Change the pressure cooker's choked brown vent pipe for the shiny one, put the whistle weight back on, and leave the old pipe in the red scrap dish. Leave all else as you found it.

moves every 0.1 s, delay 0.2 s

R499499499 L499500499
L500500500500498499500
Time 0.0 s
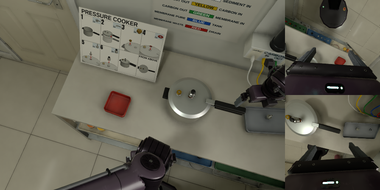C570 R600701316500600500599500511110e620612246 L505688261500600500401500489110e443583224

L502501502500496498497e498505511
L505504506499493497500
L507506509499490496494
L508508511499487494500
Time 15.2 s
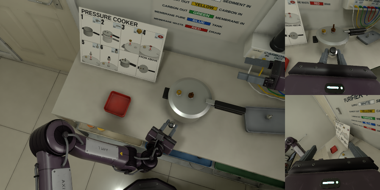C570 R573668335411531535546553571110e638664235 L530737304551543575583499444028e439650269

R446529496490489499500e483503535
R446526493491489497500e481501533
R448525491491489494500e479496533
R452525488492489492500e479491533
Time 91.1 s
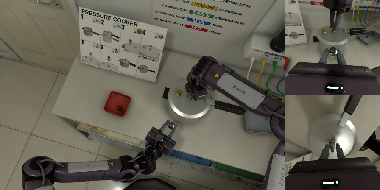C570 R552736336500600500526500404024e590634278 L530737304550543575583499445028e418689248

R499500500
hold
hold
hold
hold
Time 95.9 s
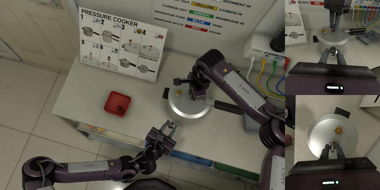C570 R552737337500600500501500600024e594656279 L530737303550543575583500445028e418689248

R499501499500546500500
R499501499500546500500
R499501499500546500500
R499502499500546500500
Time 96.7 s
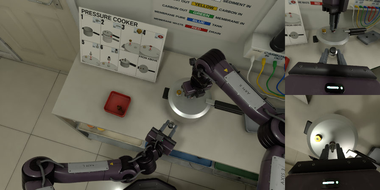C570 R552737337500600500599500516024e594657279 L530737303550543575583500445028e418689248

R500501499500518500500
hold
hold
R500499499
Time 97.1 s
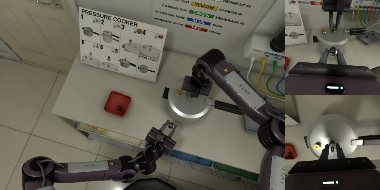C570 R552737337500600500597500475024e594657279 L530737303550543575583499445028e418689248

Re497495501
hold
hold
hold
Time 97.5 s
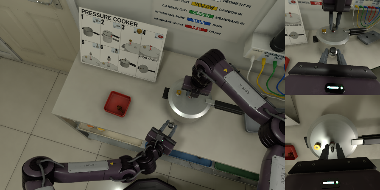C570 R552737337500600499597500475024e594655279 L530737304550543575583499445028e418689248

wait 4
R500498499
R500497499e496494502
Re496495502
hold
hold
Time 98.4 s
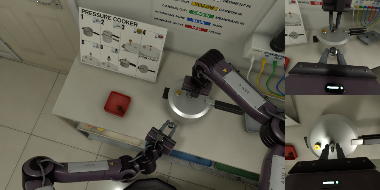C570 R552737337500600499597500475024e594654279 L530737304550543575583499445028e418689248

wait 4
R500499498
hold
hold
hold
R500499498500500500515
R500499499500500500511
hold
Re495496503
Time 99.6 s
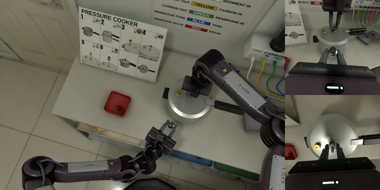C570 R552737337500600499597500475028e594654279 L530737304550543575583499445028e418689248

R499499498
hold
hold
hold
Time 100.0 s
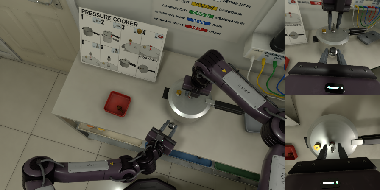C570 R552737337500600499597500475035e594653279 L530737304550543575583499445028e418689248

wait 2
R499499498501478500500e494482502 Le500500499
R499499499501455500500e489468503
R500498499500448500500e490474502
R500499498500448500500
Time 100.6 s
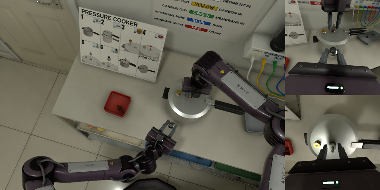C570 R552737337500600500600500508035e593645279 L530737304550543575583500445028e418689248

R500500498500447500500
R500499499500447500500
R500499499501448500500
R500499498501448500500
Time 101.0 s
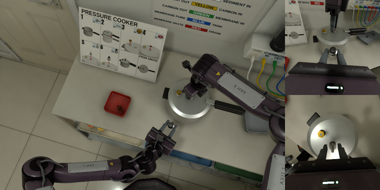C570 R552737337500600499563500577035e591640279 L530737304550543575583499445028e418689248

R500499498500448500500
R499498499500448500500e494500502
R499499499500447500500
R500500498500447500500e497501501
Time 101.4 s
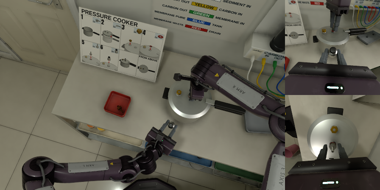C570 R552737337500600500488500599035e590637279 L530737304550543575583499445028e418689248

R500498498501448500500e499503501
R500499498501448500500e497504502
R500499498500447500500e496503502
R499499499500448500500e495502502
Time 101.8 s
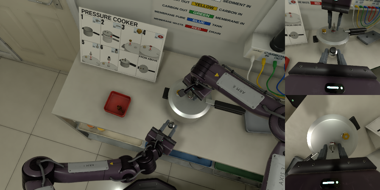C570 R552737337500600500420500560035e590637279 L530737304550543575583499445028e418689248

R499499499500448500500e495502502
R500499499500447500500
R500499499501447500500e498502501
R500499499501448500500e500506501
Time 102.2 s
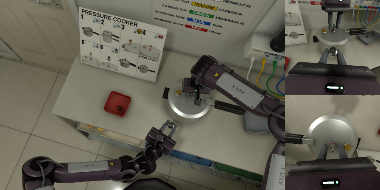C570 R552737337500600499401500484035e589637279 L530737304550543575583499445028e418689248

R500500498500448500500
R500499499500447500500e495501502
R499498499500447500500e496503502
R499499498500448500500e496503502
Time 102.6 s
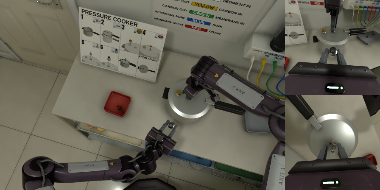C570 R552737337500600500443500418035e590637279 L530737304550543575583500445028e418689248

R500499498500448500500e496503502
R500499498500451500500
R500499499500470500500
R499498498500490500500
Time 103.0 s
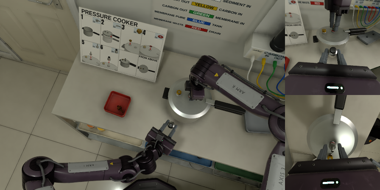C570 R552737337500600500518500402035e590637279 L530737304550543575583499445028e418689248

R499499498
R500499499500500500466
hold
R500500498
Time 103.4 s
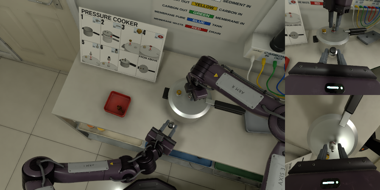C570 R552737337500600500527500404035e589636279 L530737304550543575583499445028e418689248

hold
hold
hold
hold
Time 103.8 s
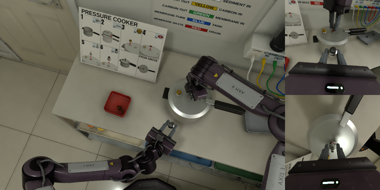C570 R552737337500600500527500404024e589636279 L530737304550543575583499445028e418689248

hold
R500499499500522500500
R500499499500545500500
R500499498500552500500
R500499498500553500500
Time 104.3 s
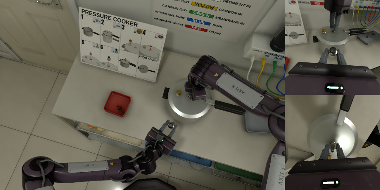C570 R552737337500600500493500400024e590639279 L530737304550543575583499445028e418689248

R500499498500553500500
R500499498500552500500
R500499498500552500500e497509502
R500499498500553500500e495503502
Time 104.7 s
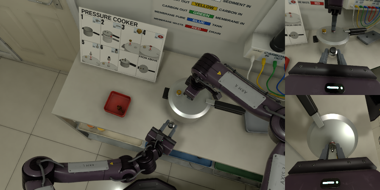C570 R552737337500600500424500435024e593644279 L530737304550543575583499445028e418689248

R500499498500553500500e494500502
R500499498500552500500
R500499498500552500500e495503502
R500499498500552500500e494499502
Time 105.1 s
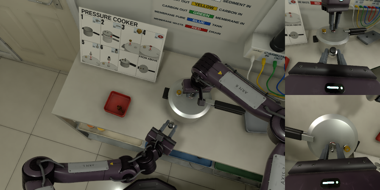C570 R552737337500600500401500511024e593645279 L530737304550543575583499445028e418689248

R500499498500553500500e494499502
R500499498500553500500
R499499498500552500500e495502502
R499500498500553500500
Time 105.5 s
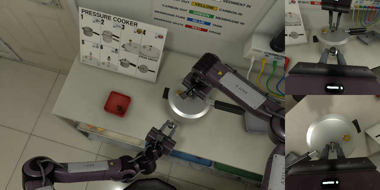C570 R552737337500600500439500579024e593645279 L530737304550543575583499445028e418689248

R499500498500552500500e495502502
R499500498500552500500e494498502
R499500498500552500500e494499502
R499499498500553500500e497501501
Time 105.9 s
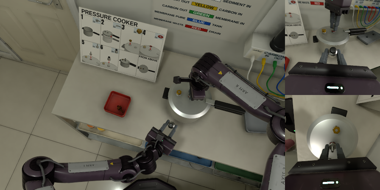C570 R552737337500600500515500599024e593644279 L530737304550543575583500445028e418689248

R499499498500553500500e498502501
R499499498500553501500e497500501
R499499498500553500500
R499499499500552500500e495502502
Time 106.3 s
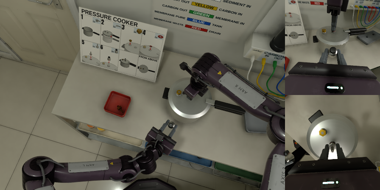C570 R552737337500600500582500558024e593644279 L530737304550543575583499445028e418689248

R499499499500552501500
R499499499500549500500
R499499499500531500500
hold
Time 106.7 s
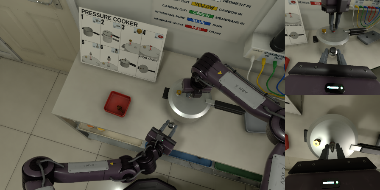C570 R552737337500600500599500483024e593647279 L530737304550543575583500445028e418689248

hold
hold
R499499499500500500515
R499499499500500500511
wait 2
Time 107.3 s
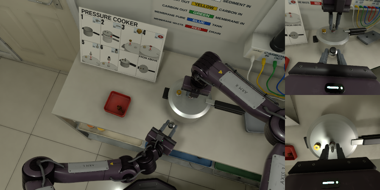C570 R552737337500600500597500475024e593647279 L530737304550543575583500445028e418689248

hold
R500499498
hold
hold
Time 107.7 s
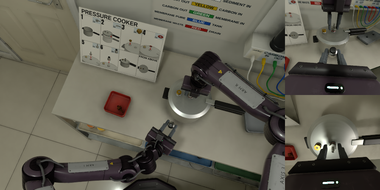C570 R551737337500600500597500475035e593647279 L530737304550543575583499445028e418689248

hold
hold
R500500498500478500500e497494501
R500500498500455500500
R500499499500448500500
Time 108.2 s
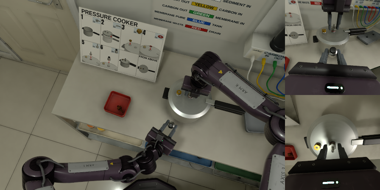C570 R552737337500600500598500479035e593646279 L530737304550543575583499445028e418689248

R499499499500448500500e494490501
R500499499500448500500
R500499499500447500500
R500499498500447500500e492489501
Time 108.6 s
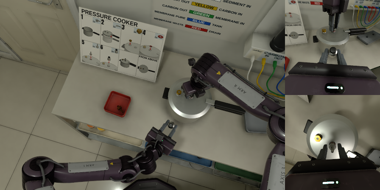C570 R552738337500600500584500555035e591641279 L530737304550543575583499445028e418689248

R499498498500448500500
R499498498500448500500e495498501
R500499499500448500500e498504501
R501499499500448500500e499504501
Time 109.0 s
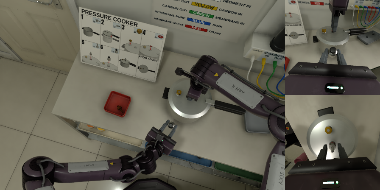C570 R552737337500600500518500598035e589637279 L530737304550543575583499445028e418689248

R500499499500448500500
R499500498500447500500e497501501
R499499498500447501500e499504501
R500499498500448500500
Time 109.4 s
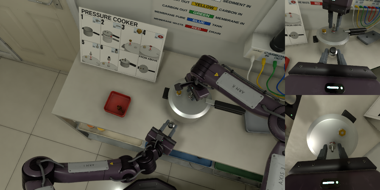C570 R552737337500600500442501581035e590638279 L530737304550543575583499445028e418689248

R500499499501448500500e497501501
R499499499500447500500e498504501
R500500498500447500500e496503502
R500499499500448500500e498503501
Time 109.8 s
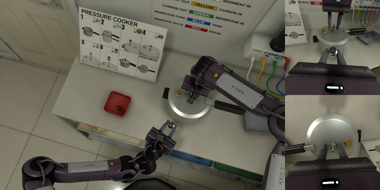C570 R552737337500600500401500514035e590638279 L530737303550543575583499445028e418689248

R500499499500448500500
R500499499500447500500e497501501
R499499498500447500500e498503501
R500499498500448500500e496503502
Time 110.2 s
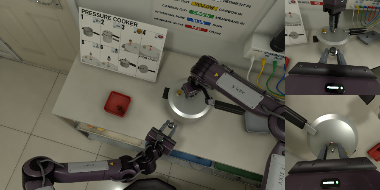C570 R552738337500600500421500438035e590637279 L530737304550543575583499445028e418689248

R500499499500448500500e496503502
R499499499500447500500e497501501
R500499499500451500500
R500499499500470500500e496500501
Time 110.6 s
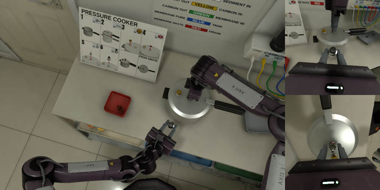C570 R552738337500600500490500401035e590638279 L530737304550543575583499445028e418689248

R499499498500490500500
hold
R500498499500500500466
hold
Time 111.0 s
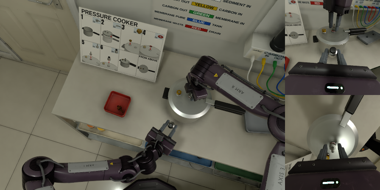C570 R552738337500600500527500404035e589637279 L530737304550543575583499445028e418689248

hold
hold
hold
hold
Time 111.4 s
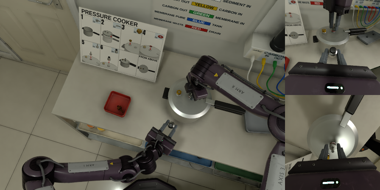C570 R552737337500600500527500404024e589637279 L530737304550543575583499445028e418689248

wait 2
R499499499500522500500
R499499498500545500500
R499499499501553500500
R499499499500553500500
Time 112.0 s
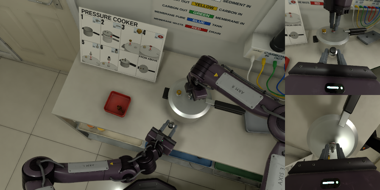C570 R552737337500600500504500400024e590639279 L530737304550543575583499445028e418689248

R499499499500552500500
R499500499501552500500
R500500499501553500500e499506501
R500500499500553500500
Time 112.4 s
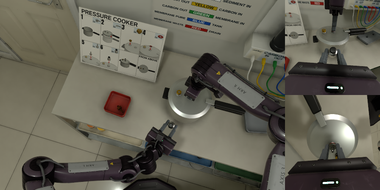C570 R552737337500600499430500428024e592645279 L530737304550543575583499445028e418689248

R500500499500552500500e497499501
R500500500501552500500
R499500499500553499500e497500501
R500500499500553500500
